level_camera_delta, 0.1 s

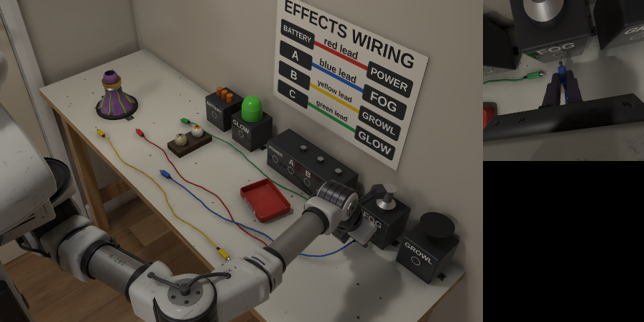R 265 870 714, 38 86 33, 65 0 -76, 12. Base. Camera 923, 0 67 75, 100 1 0

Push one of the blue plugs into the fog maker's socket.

R505499503500500500488 B500500500
